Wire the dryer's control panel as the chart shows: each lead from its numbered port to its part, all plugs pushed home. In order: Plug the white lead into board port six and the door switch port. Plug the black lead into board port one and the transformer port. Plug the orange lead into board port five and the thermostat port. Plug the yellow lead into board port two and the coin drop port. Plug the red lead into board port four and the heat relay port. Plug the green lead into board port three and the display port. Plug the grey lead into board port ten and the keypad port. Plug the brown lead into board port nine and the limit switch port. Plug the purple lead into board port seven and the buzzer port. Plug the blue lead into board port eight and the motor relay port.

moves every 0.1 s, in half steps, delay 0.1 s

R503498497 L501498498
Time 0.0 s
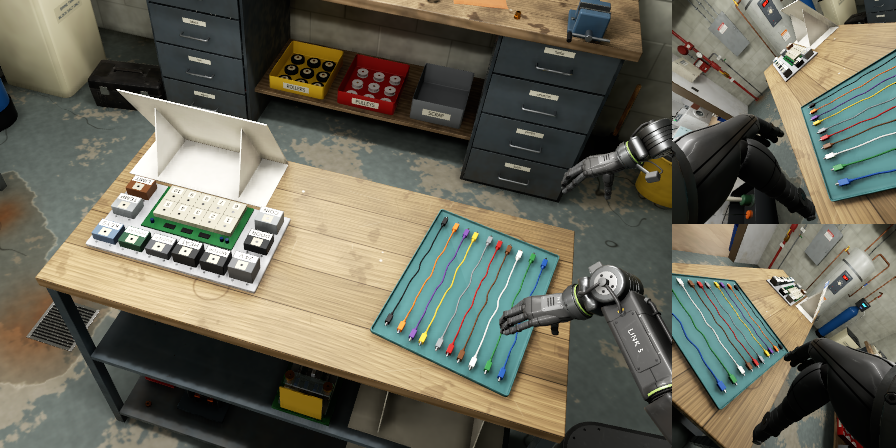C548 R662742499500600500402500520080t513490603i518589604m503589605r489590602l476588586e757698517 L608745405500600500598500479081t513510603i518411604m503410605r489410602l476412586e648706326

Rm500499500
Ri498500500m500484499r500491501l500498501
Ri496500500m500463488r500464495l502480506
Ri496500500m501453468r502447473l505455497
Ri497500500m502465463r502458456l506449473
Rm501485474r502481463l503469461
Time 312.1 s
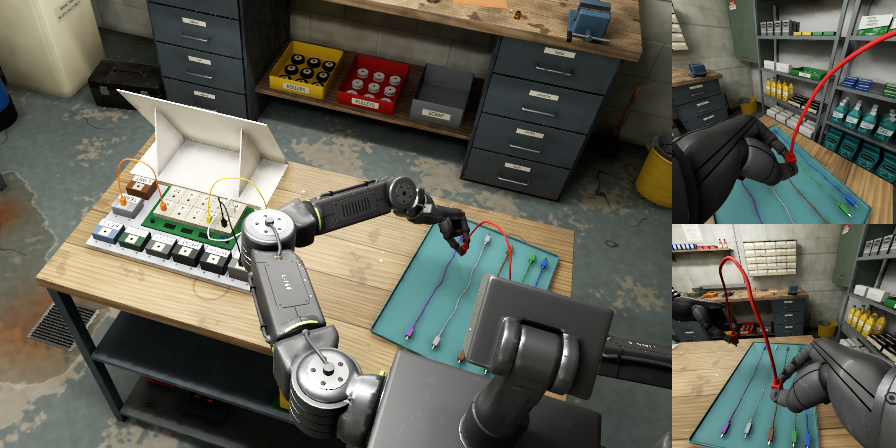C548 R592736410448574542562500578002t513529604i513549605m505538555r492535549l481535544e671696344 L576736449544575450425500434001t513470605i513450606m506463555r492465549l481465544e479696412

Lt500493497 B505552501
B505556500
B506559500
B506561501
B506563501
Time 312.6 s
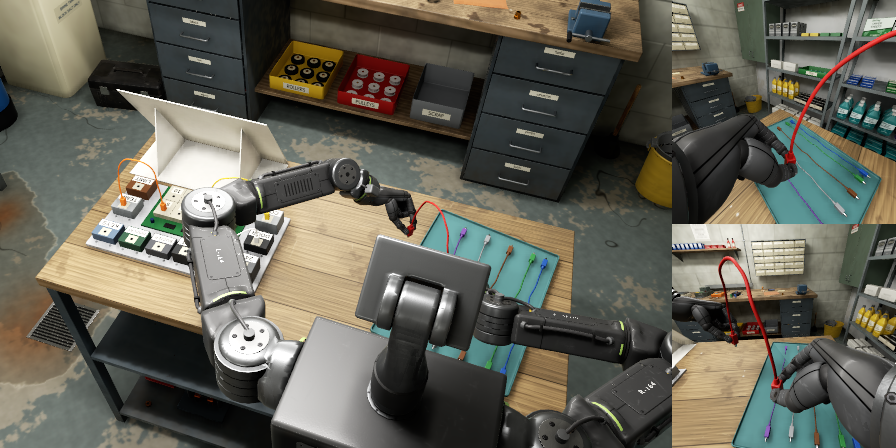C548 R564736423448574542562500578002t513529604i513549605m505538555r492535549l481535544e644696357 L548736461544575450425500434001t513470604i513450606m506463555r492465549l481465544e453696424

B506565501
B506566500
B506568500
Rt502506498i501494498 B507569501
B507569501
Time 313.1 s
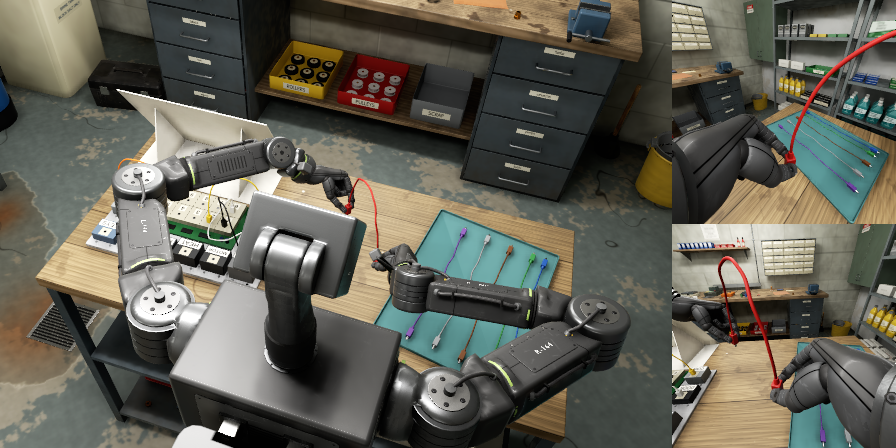C548 R530736438448574542562500578002t513529604i513549605m505538555r492535549l481535544e611696371 L514736476544575450425500434001t513470604i513450606m506463555r492465549l481465544e419696438

B507569501
B507569500
B507568500
B506567501
B506566501
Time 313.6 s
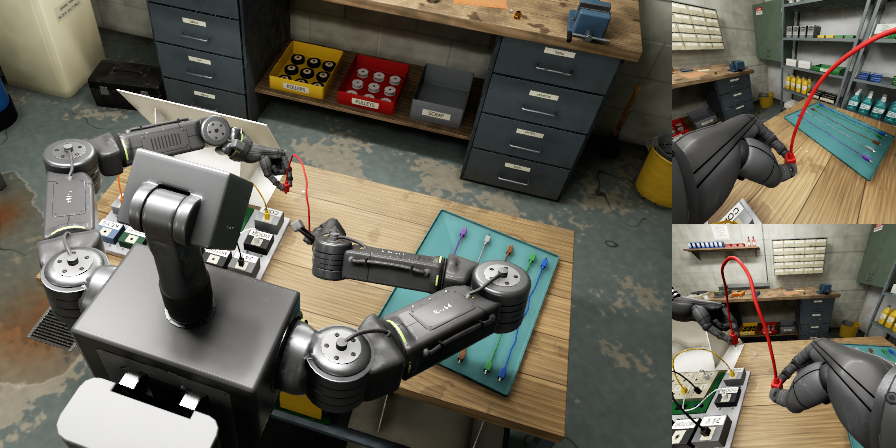C548 R495736453448574542562500579002t514529604i513549605m505538555r492535549l481535544e576696387 L479736492545574450425500433001t513470604i513450606m506463555r492465549l481465544e384696454

B506564500
B506562500
B506559501
Rt500506498 B506557501
B505554500
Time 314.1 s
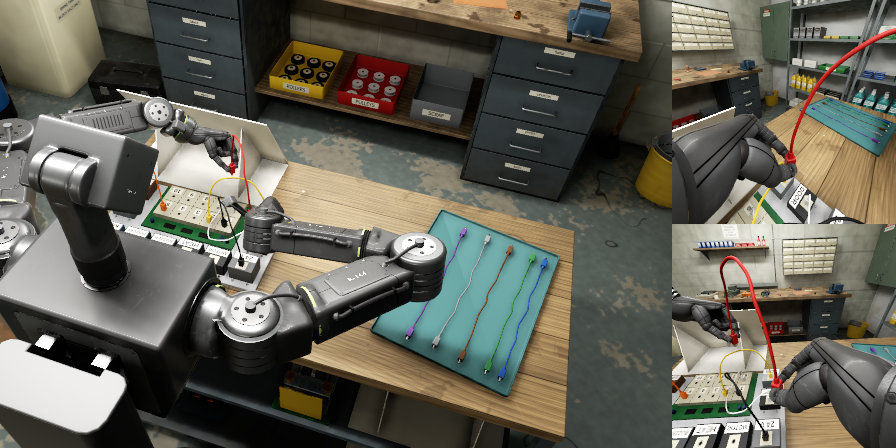C548 R463736467448574542562500579002t514529604i513549605m505538555r492535549l481535544e544696401 L447736506545574450426500433001t513470604i513450606m506463555r492465549l481465544e352696468

B504550500
B504546501
B504542501
B504538500
B504534500
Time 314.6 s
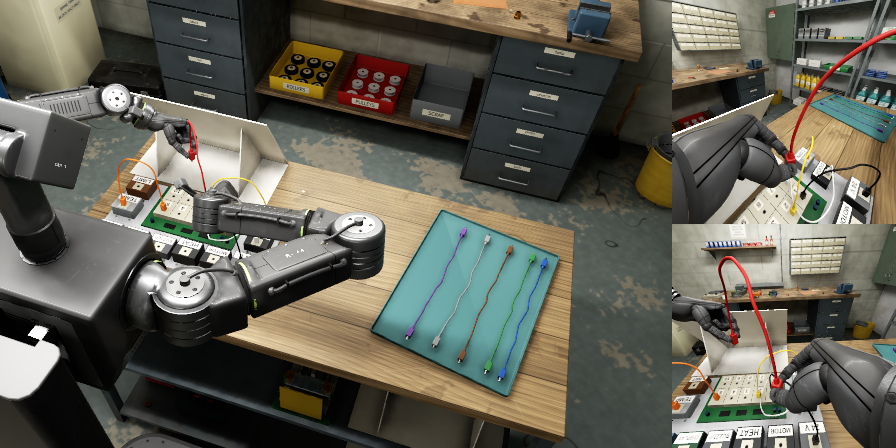C548 R439736477447574541562500579002t513529604i513549605m505538555r492535549l481535544e520696412 L423736516545574451426500433001t513470604i513450606m506463555r492465549l481465544e327696478

B503530500
B502525500
B502519500
B502514500
B501510500
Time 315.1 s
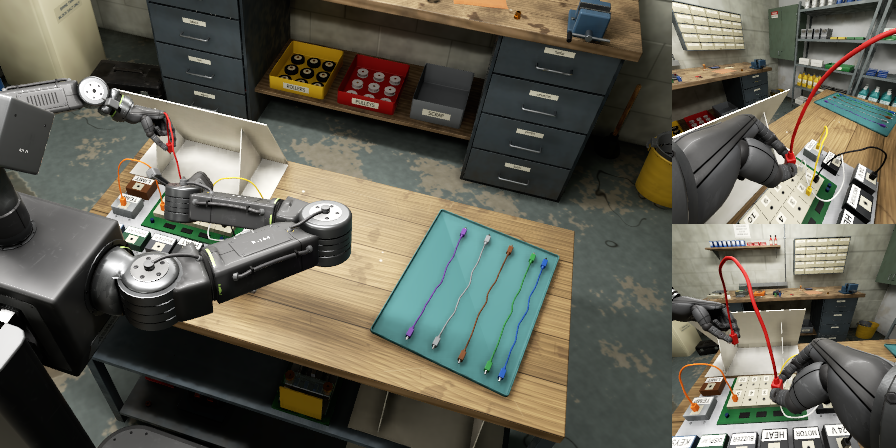C548 R426736483448574541562500579002t513529604i513549605m505538555r492535549l481535544e506696419 L410736522545574451426500433001t513470604i513450606m506463555r492465549l481465544e313696484

hold
hold
hold
hold
hold
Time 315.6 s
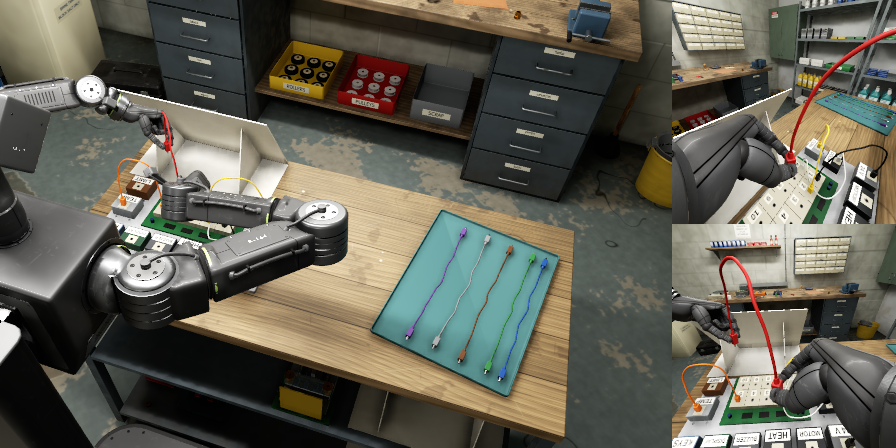C548 R425736484447574541562500579002t513529604i513549605m505538555r492535549l481535544e503696420 L409736522545575451426500433001t513470604i513450606m506463555r492465549l481465544e311696485

hold
Rt499509497i501491497 Lt501491498i502511496l501500500
R499502498t500511497i502489496m500500499r500501499 L499504498t501489497i502513495m500499499r500499499
R501506496l501500499 L501508497t501488497i502513495l500500499
R499510496m500500498r500501498 L501512497t502487496r500499498
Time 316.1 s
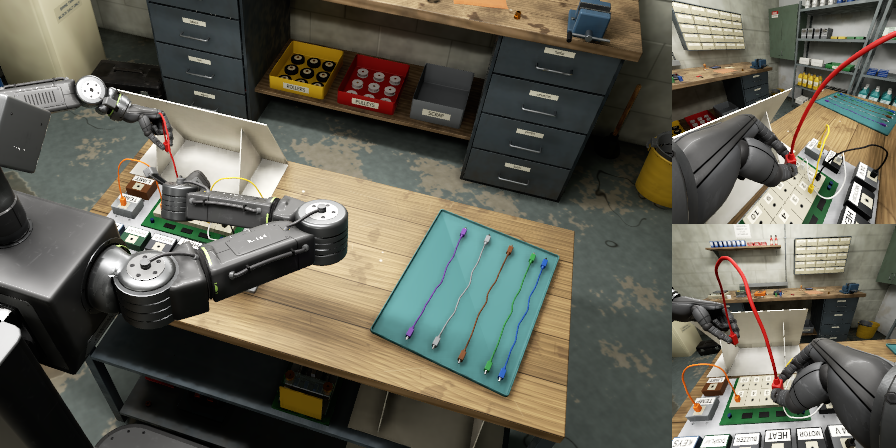C548 R425736484447574541562500579001t512529604i513549605m505538554r492536548l482535544e503696420 L409736522545574451426500433001t512470605i513451605m506462554r492464548l482465544e311696485

R499512496i502488496l500500499 L501514497m500500499
R497514497 L499514498
R496514495 L499514498
R496512495 L499512498
R498512494 L499514498
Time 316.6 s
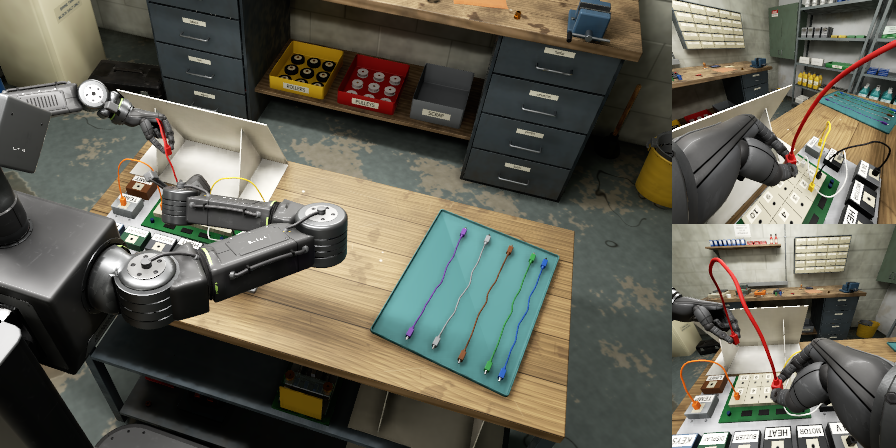C548 R425739484447574541562500579001t512529604i514548605m506538553r492536547l481535543e503698420 L409739522545574450426500433001t513470605i513451605m506462553r492464547l481465543e312698485

R499512496 L499514498
R497512497t502511496i501489496 L499514498
R497512497 L499514498
R497512497 L501514497
R497512497 L501514497
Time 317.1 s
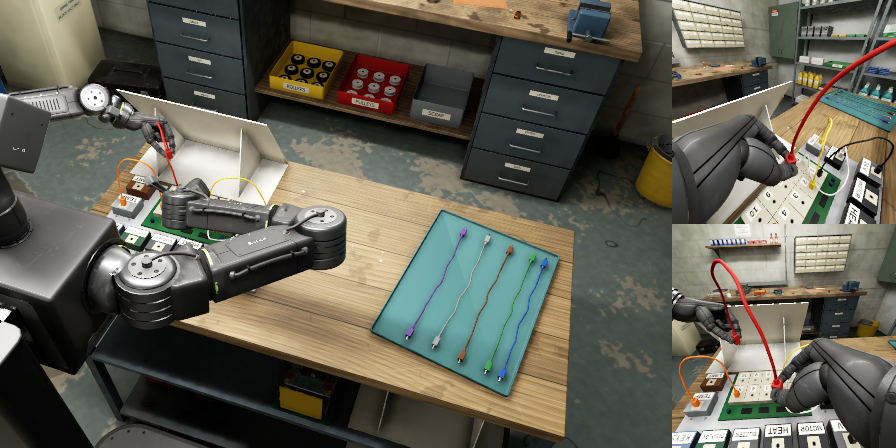C548 R425741483447574541562500579001t513529604i513548605m506538553r492536547l481535543e503700420 L409742523545574450426500433001t513470605i513451605m506462553r492464547l481465543e312699485

R497512497 L501516497
R499512496 L499516498
R499512496 L499514498
R497512497 L499514498
R497512497 L501514497
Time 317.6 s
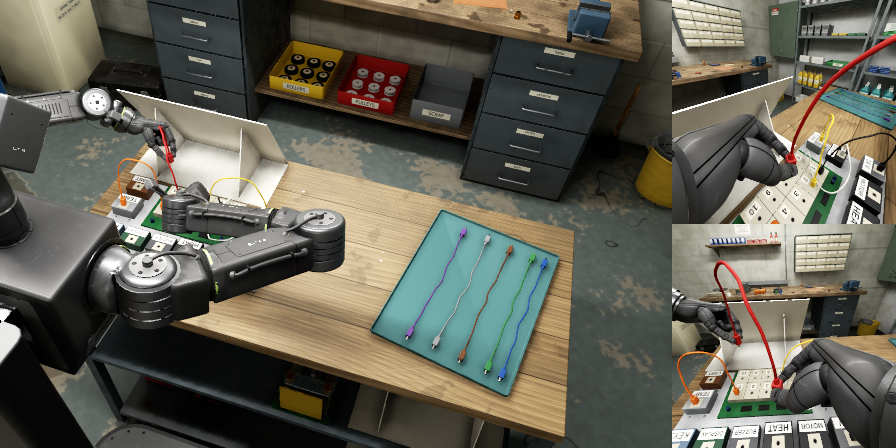C548 R424744483447574541562500579001t513529604i513548605m506538553r492536547l481535543e502702420 L409746523545574451426500433001t513470605i513451605m506462553r492464547l481465543e313701485

R497512497 L501514497
R497512497 L499514498
R496512495 L499514498
R496512495e497502503 L499514498
R497512497 L499514498
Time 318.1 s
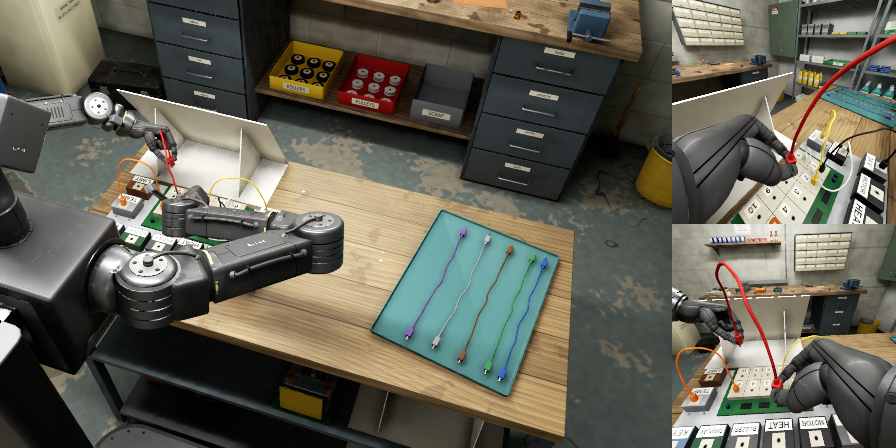C548 R424746483447574541562500579001t513529604i513548605m506538553r492536547l481535543e502704420 L409749523545574451426500433001t513470605i513451605m506462553r492464547l481465543e313703485

R497512497 L499514498
R497514497 L499514498
R499514496 L499512498500498500500
R499514496 L499512498
R499512496 L499514498
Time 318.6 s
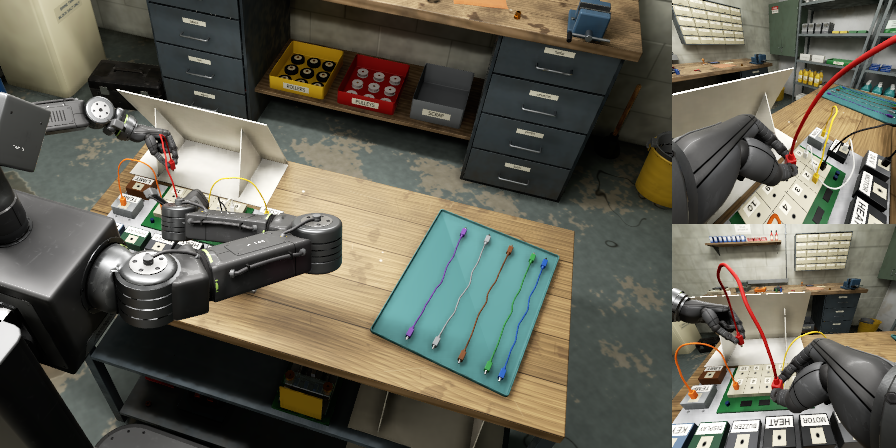C548 R423749483447574541562500579001t513529604i513548605m506538553r492536547l481535543e501705420 L409752523545574451426500433001t513470605i513451605m506462553r492464547l481465543e314705485

R499512496500498500500 L501514497
R497512497 L501514497
R499512496 L501514496
R499512496500500500500 L501514496
R499512496 L501514496
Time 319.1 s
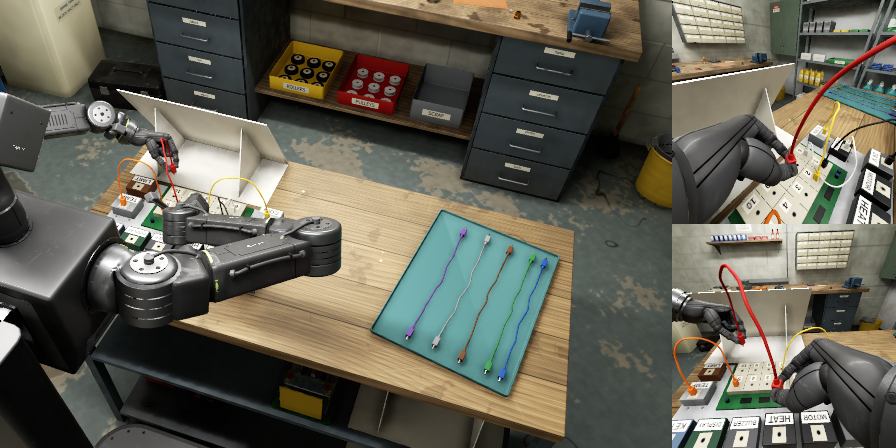C548 R423752482447574541561500579001t513529604i513548605m506538553r492536547l481535543e501707420 L409755523545574451426500433001t513470605i513451605m506462553r492464547l481465543e315707485

R497512497 L501514497
R497512497 L499514498
R497512497 L499514498
R499512496 L499514498t503486495i502511496
R499512496 L501514497
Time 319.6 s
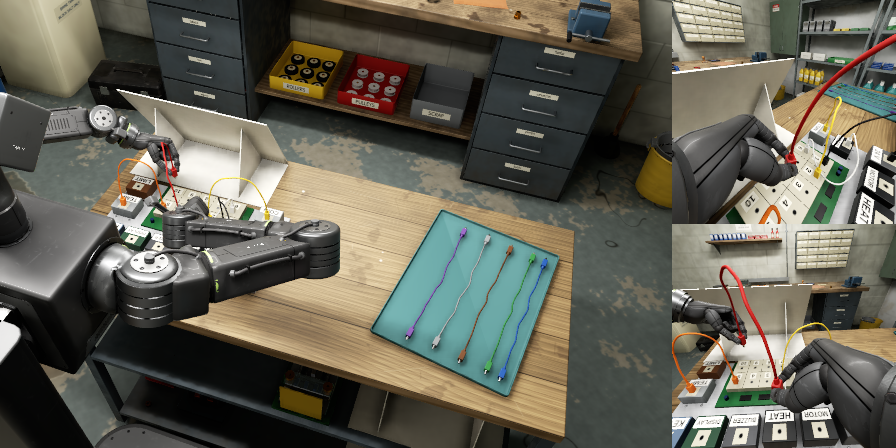C548 R422754482447574541561500579001t513529604i513548605m506538553r492536547l481535543e500708420 L410758523545574451426500433001t513470605i513451605m506462553r492464547l481465543e315708484

R499512496 L501514497
R497512499e497502505 L499514498
R497512499 L499514498e507504502
R497512497 L499514498
R497512497 L499514498
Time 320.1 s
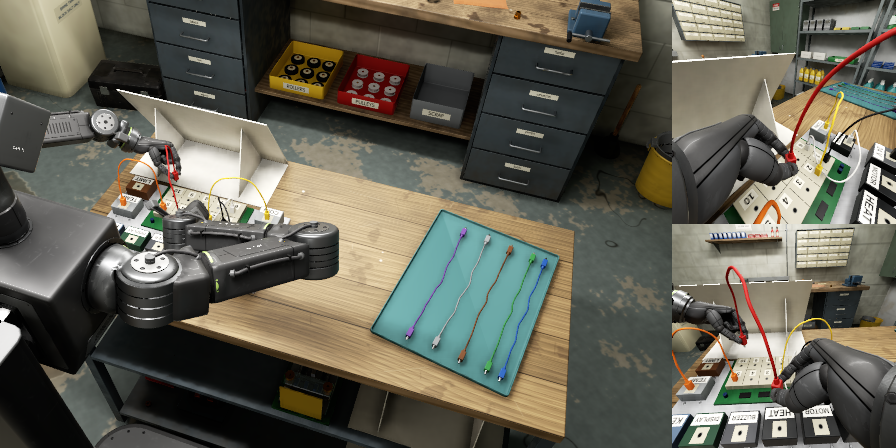C548 R422757482447574541561500579001t513529604i513548605m506538553r492536547l481535543e500710420 L410761523545574451426500433001t514470605i513450605m506462553r492464547l481465543e316710484

R497512497 L499514498
R497512497 L499514496
R497512497 L501514497t501487496
R499514496 L501514497
R499514496 L502514499
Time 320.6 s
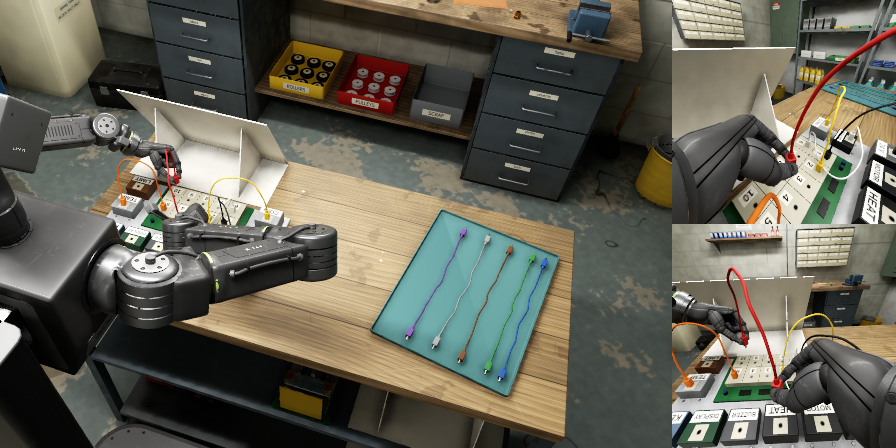C548 R422760482447574541561500579001t513529604i513548605m506538553r492536547l481535543e499711421 L410764523545574451426500433001t513470605i513450605m506462553r492464547l481465543e317711484

R499512498 L500514500
R499512498 L499514498
R499512496 L499514498
R499512496 L499514498
R497512497 L499514498
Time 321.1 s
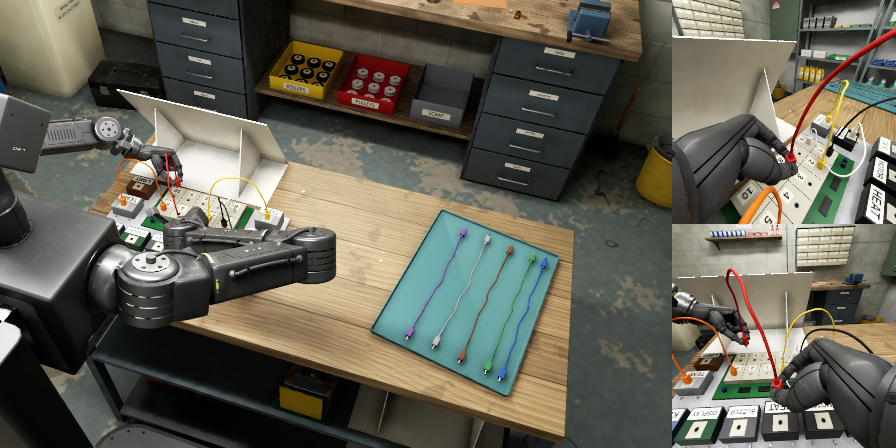C548 R422762482447574541561500579001t513529604i513548605m506538553r492536547l481535543e499713420 L410767523545574451426500433001t513470605i513450605m506462553r492464547l481465543e318714484

R497512497 L499514498
R497512497 L501514497
R499512496e497500503 L501514497
R499512498 L499514498
R499512498 L499514498
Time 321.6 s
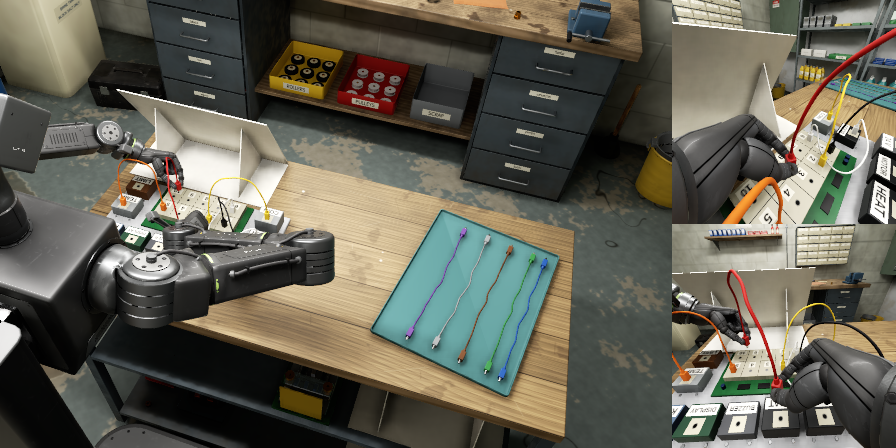C548 R421765481447574541561500579001t513529604i513548605m506538553r492536547l481535543e498715420 L410770523545574451426500433001t513470605i513450605m506462553r492464547l481465543e319716483

R499512498t503511497 L499514498
R499512498 L499514498
R499512498 L499514498
R499512498 L499514498
R499512496 L501514497
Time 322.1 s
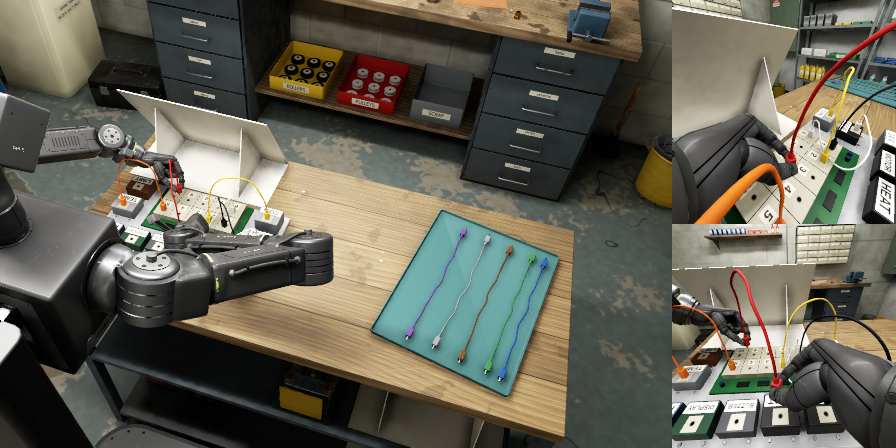C548 R421768482447574541561500579001t514529604i513548605m506538553r492536547l481535543e498716420 L410774524545574451426500433001t513470605i513450605m506462553r492464547l481465543e320717483

R499512496 L501514497
R499512498 L499514498
R499512498t500511496 L499514496
R499514498 L499512496
R499514498 L498512494
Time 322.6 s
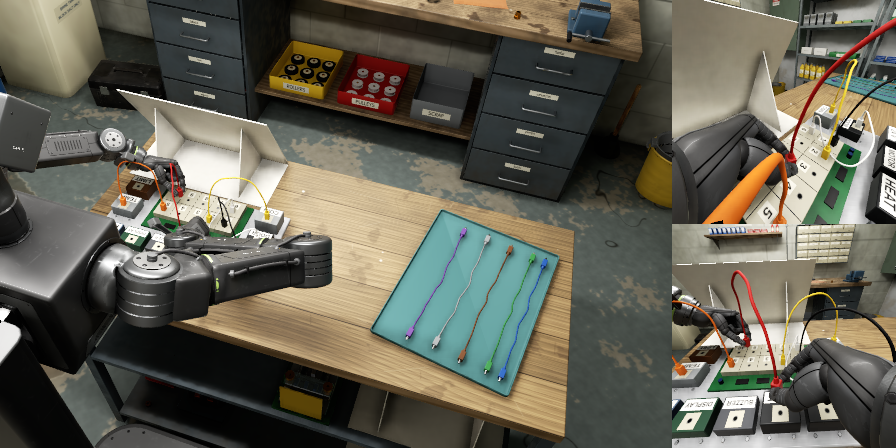C548 R421770482447574541561500579001t514529604i513548605m506538553r492536547l481535543e497717420 L410777523545574451426500433001t513470605i513450605m506462553r492464547l481465543e322719482

R499512498 L498514494
R499512498 L498514494
R499512498 L498514494
R499514498 L498514494
R499514498 L500514494
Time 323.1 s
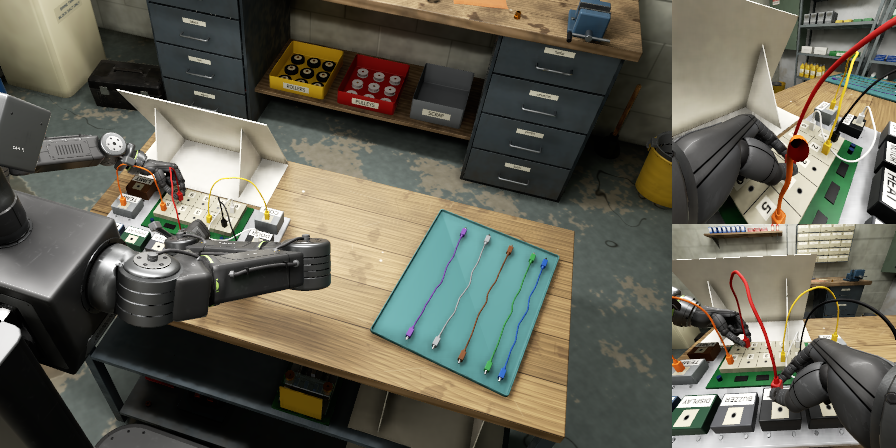C548 R421773482447574541561500579001t514529604i513548605m506538553r492536547l481535543e497719420 L410780523545574451426500433001t513470605i513450605m506462553r492464547l481465543e322721481

R499512498 L499512492
R499512498 L499510490
R499512498e497500505 L496506487
R499512498 L495506485
R497512499 L494504483t501487495i502513495
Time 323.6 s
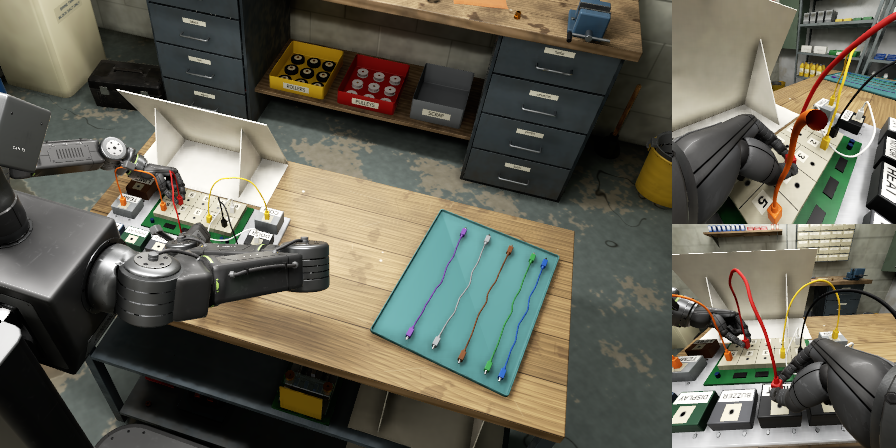C548 R421776482447574541561500579001t514529604i513548605m506538553r492536547l481535543e496720419 L410782522545574451426500433001t513470605i513450605m506462553r492464547l481465543e322723481

R497512499 L494504483
R497512497 L494504483
R499510498 L494504483
R499508498 L496502487
R499504498
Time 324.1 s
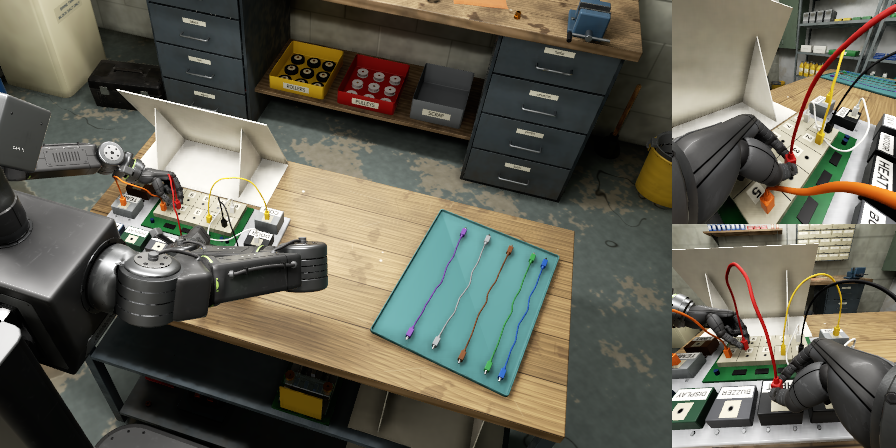C548 R421778482447574541561500579001t514529604i513548605m506538553r492536547l481535543e495721420 L409783519545574451426500432001t513470605i513451605m506462553r492464547l481465543e320723480

hold
hold
hold
Rt499511497 L499500496497500499500
L499504496497500497500
L499508496497500497500
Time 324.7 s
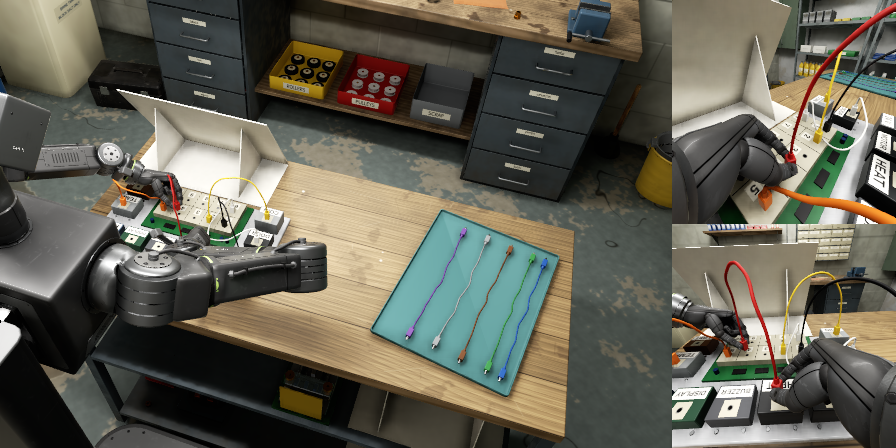C548 R421779482447574541561500579001t513529604i513548605m506538553r492536547l481535543e495722420 L408784518545574450426500433001t513470605i513451605m506462553r492464547l481465543e319723480

L499508498e509506501
L501508497e509504501
L500506500e509502501
Rt502511496 L499506498
L499506498
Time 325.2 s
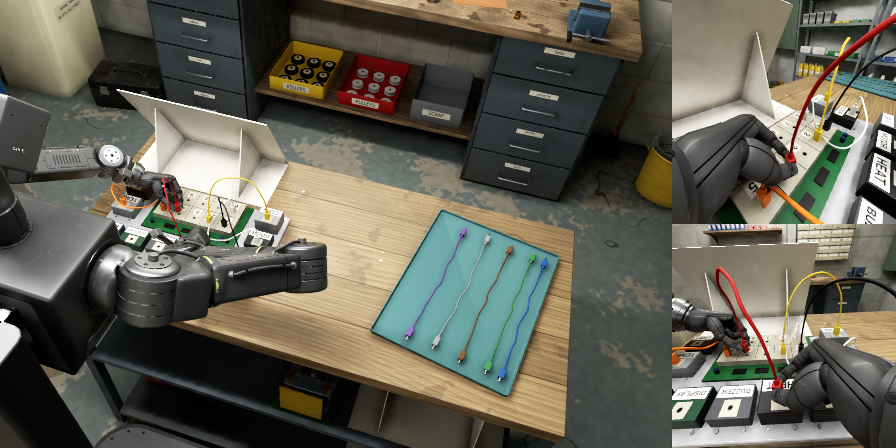C548 R421779482447574541561500579001t512529604i513548605m506538553r492536547l481535543e495722420 L408785518546573449426500433001t513470605i513451605m506462553r492464547l481465543e320725479

hold
L499504498
L499504498
L499504498t501486495i502514495
Lt501483494i503517494
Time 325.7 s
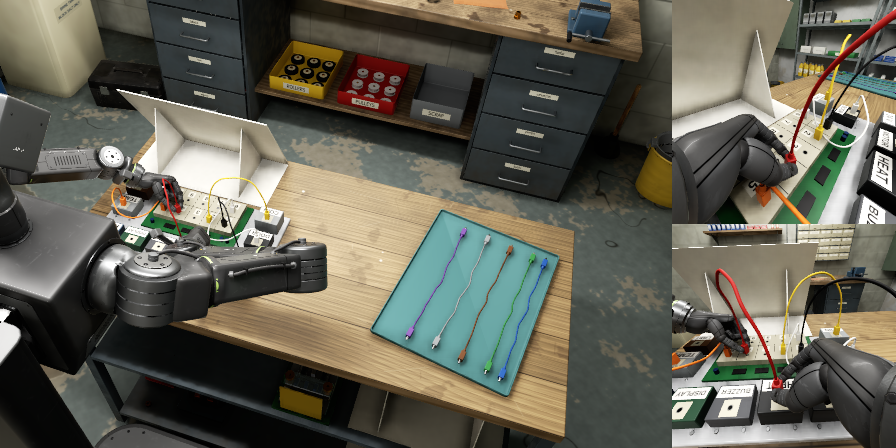C548 R421779482447574541561500579001t512529604i513548605m506538553r492536547l481535543e495722420 L408786518546573450426500433001t513470605i513451605m506462553r492464547l481465543e321725479

Lt502480492i504519492
L499498498t502478490i504522490
Lt502477490i504523489
hold
hold
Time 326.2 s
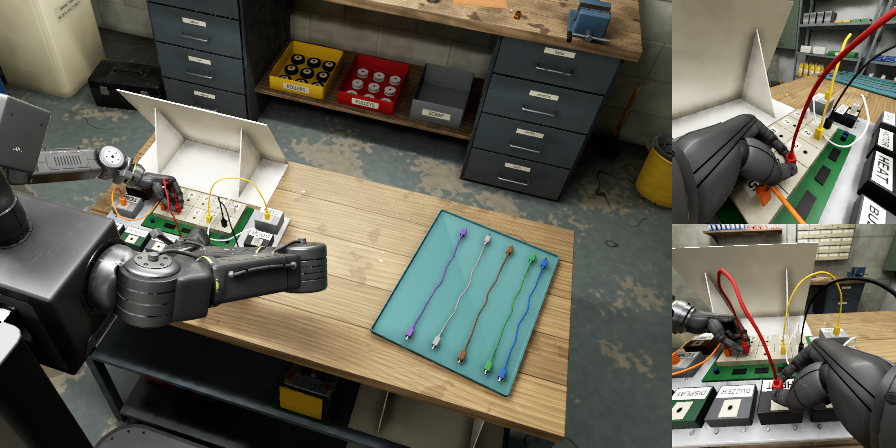C548 R421779482447574541561500579001t512529604i513548605m506538553r492536547l481535543e495722420 L408786518546573450426500433000t513469604i514451606m506462553r492464547l481465543e321725479

hold
hold
Lt503476489i503524488
Lt503474488i503526487
L499500496i503525487
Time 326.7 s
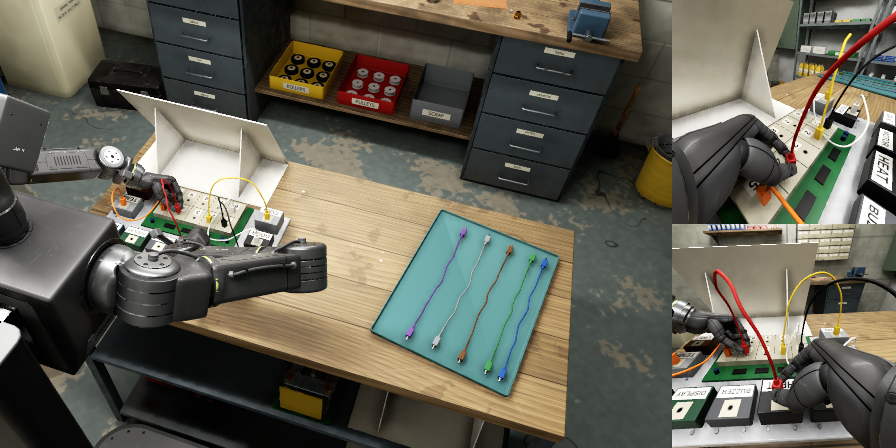C548 R421779482447574541561500579001t512529604i513548605m506538553r492536547l481535543e495722420 L408786518546573450426500433000t512469604i514451606m506462553r492464547l481465543e321725479

Rt503511496 L499504496t503481493i503518492
L497506497t502484494i502515494
L497508497t502482493i503518493
L496508495t503480492i504520492
L498508494t502478491i503522490
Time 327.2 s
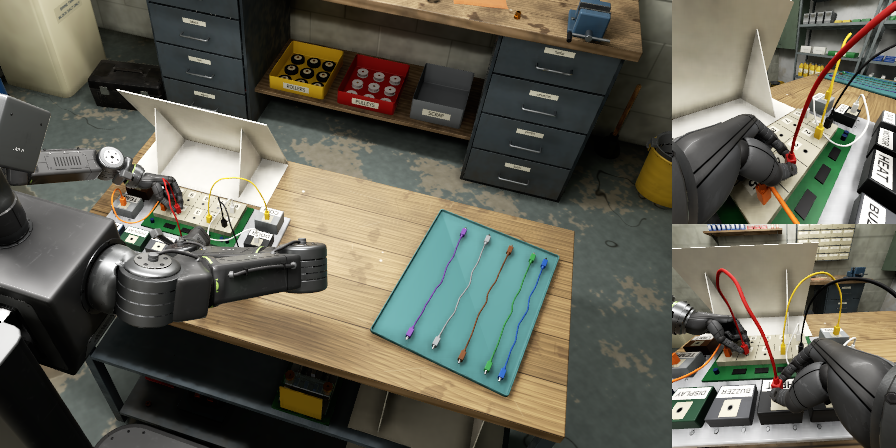C548 R421779482447574541561500579001t514529604i513548605m506538553r492536547l481535543e495722420 L408787518546573450426500432000t513469604i514451606m506462553r492464547l481465543e321725479

L498510494t503475489i504524488
L498512494
L498512494t503476489
L498514494
L499514496
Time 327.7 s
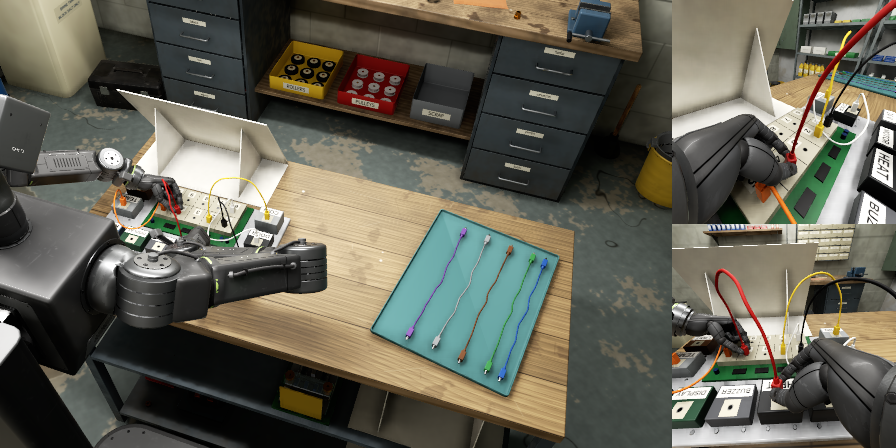C548 R421779482447574541561500579001t514529604i513548605m506538553r492536547l481535543e495722420 L408787518547573450426501432000t513469604i515451606m506462553r492464547l481465543e321726479

L499516496
L499516496
L500516494
hold
hold
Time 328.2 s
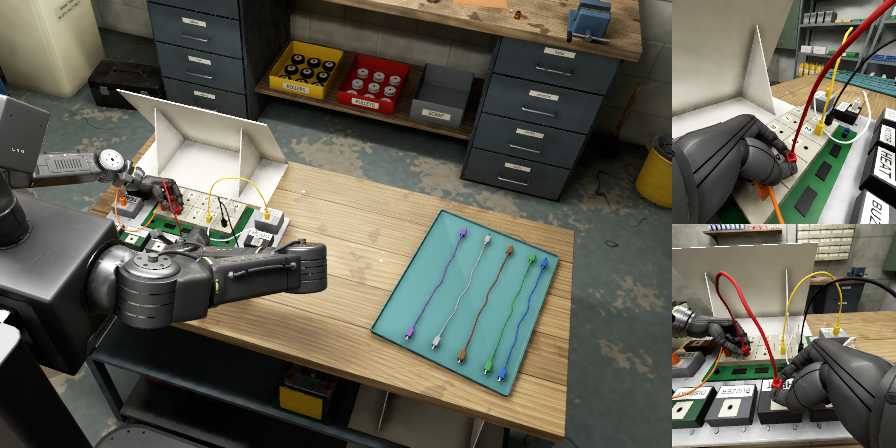C548 R421779482447574541561500579001t514529604i513548605m506538553r492536547l481535543e495722420 L408789518547573450426501432000t513469604i515451606m506462553r492464547l481465543e321727478

hold
hold
Rt500511497 L499510496
hold
hold
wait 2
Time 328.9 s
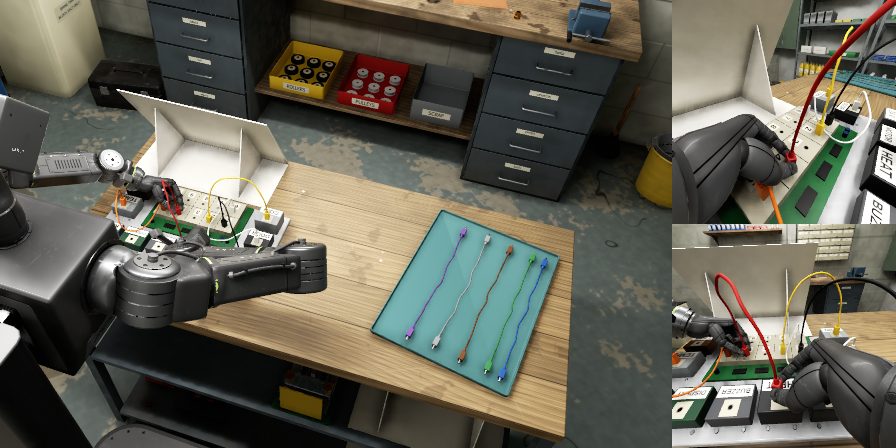C548 R421779482447574541561500579001t513529604i513548605m506538553r492536547l481535543e495722420 L408789518547573450427501432000t514469604i515450606m506462553r492464547l481465543e322727478

L500506494
L500502494
L498498494
L498496494
L498492494
